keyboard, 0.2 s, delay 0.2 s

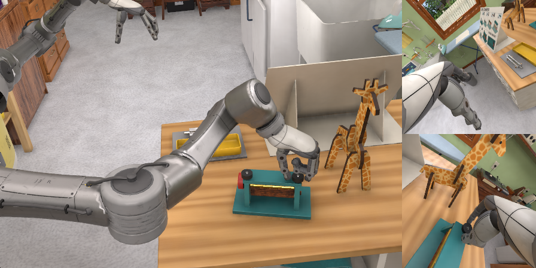R 174 648 778, 0 100 1, 97 0 -23, 16, tips 15 28 134, 16 73 136, 7 47 79, -11 44 71. L -256 492 1343, 0 100 0, -98 0 -17, 104, tips 9 10 133, 25 -112 135, 6 -113 135, -11 -113 131. Camera 758, -5 55 83, 100 8 0

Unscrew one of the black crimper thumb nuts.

R> e13 x1
